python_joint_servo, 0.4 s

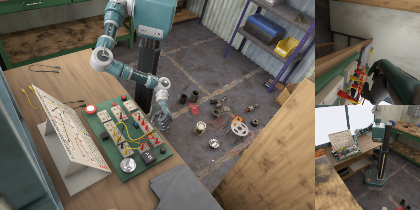R joints 67 1 -109 93 -5 -79 32, 536 169 880, 79 -39 -47, 44 90 0, 9, tips 18 30 107, 18 64 107, 6 44 72, -10 40 63, -21 39 57. Torso joints 724. Base. Camera 1211 182 1791, -67 -3 -74, -19 97 14
arm.servo_j([1.176, 0.026, -1.909, 1.629, -0.088, -1.383, 0.563])
arm.gripper.move(0.009)
arm.move_thumb(0.018, 0.030, 0.107)
arm.move_index(0.018, 0.064, 0.107)
arm.move_middle(0.006, 0.044, 0.072)
arm.move_ring(-0.010, 0.040, 0.063)
arm.move_little(-0.021, 0.039, 0.057)
torso.move(0.724)
base.move(0.000, 0.000, 0.000)

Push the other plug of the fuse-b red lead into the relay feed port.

arm.servo_j([1.187, 0.044, -1.899, 1.663, -0.065, -1.372, 0.551])
arm.move_middle(0.006, 0.044, 0.074)
arm.move_ring(-0.010, 0.040, 0.066)
arm.move_little(-0.021, 0.039, 0.060)
